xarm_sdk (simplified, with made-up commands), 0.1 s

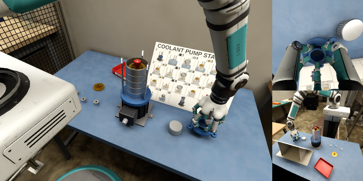R 508 -399 60, 0 1 -100, 86 51 0, 45, tips 0 -32 146, 29 -9 146, 18 24 146, -17 24 146, -29 -9 146. Base. Camera 34 -304 584, 66 33 -68, 48 -88 3
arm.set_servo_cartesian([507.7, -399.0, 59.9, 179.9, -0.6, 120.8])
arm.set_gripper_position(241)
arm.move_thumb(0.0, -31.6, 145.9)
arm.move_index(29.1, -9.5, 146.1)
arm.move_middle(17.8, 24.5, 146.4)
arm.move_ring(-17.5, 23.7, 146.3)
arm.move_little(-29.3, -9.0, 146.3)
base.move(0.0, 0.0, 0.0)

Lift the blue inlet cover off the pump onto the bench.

arm.set_servo_cartesian([508.1, -398.7, 38.6, 179.9, -0.2, 120.7])
arm.set_gripper_position(161)
arm.move_thumb(0.0, -16.7, 139.1)
arm.move_index(8.1, -1.8, 136.1)
arm.move_middle(4.4, 6.1, 135.6)
arm.move_ring(-4.0, 5.4, 135.6)
arm.move_little(-7.1, -2.5, 135.6)
base.move(-0.1, -0.2, 0.0)
